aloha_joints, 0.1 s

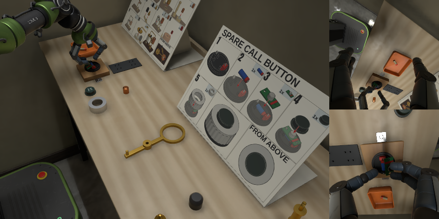R joints -40 6 79 -32 -57 -126, 473 36 50, 2 0 -100, -100 6 -2, 23, tips 0 -21 130, 12 19 131, -12 19 131. L joints 1 -17 113 -15 -59 -157, 416 250 117, 0 0 -100, 94 35 0, 126, tips 0 75 145, 12 -74 147, -12 -74 147. Torso joints 790. Base. Camera 202 -907 683, 39 62 -68, 84 -54 0
[0.015, -0.301, 1.977, -0.255, -1.025, -2.738, 1.00, 0.000, 0.075, 0.145, 0.012, -0.074, 0.147, -0.012, -0.074, 0.147, -0.690, 0.097, 1.378, -0.567, -0.987, -2.197, 0.18, 0.000, -0.021, 0.130, 0.012, 0.019, 0.131, -0.012, 0.019, 0.131, 0.790, 0.000, 0.000, 0.000]

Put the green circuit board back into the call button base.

[0.014, -0.301, 1.977, -0.255, -1.025, -2.738, 1.00, 0.000, 0.074, 0.145, 0.012, -0.074, 0.147, -0.012, -0.074, 0.147, -0.721, 0.065, 1.402, -0.650, -0.954, -2.130, 0.19, 0.000, -0.021, 0.130, 0.012, 0.020, 0.131, -0.012, 0.020, 0.131, 0.790, 0.000, 0.000, 0.000]
